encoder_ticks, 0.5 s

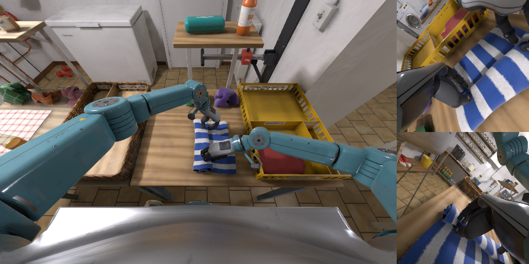R joints 49 46 -81 109 90 -33 -50, 337 -50 38, 0 28 -96, 0 96 28, 17, tips 15 31 124, 21 63 125, 4 63 125. L joints 73 0 -87 51 86 -59 -44, 506 -45 38, 1 22 -98, 0 98 22, 18, tips 15 -30 125, 21 -63 125, 4 -63 126. Torso joints 338. Base. Head 0 57. Camera 127 0 580, 54 0 -84, 0 -100 0
2609,2573,1128,3291,3073,1676,1484,17,15,31,124,21,63,125,4,63,125,2873,2049,1061,2630,3029,1374,1549,18,15,-30,125,21,-63,125,4,-63,126,338,0,0,2048,2049,2700

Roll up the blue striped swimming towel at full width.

2718,2467,1082,3346,2809,1497,1853,30,15,25,124,21,70,125,4,69,126,2820,2195,1155,2769,3103,1421,1459,29,15,-25,125,21,-69,125,4,-68,125,338,0,0,2048,2049,2700
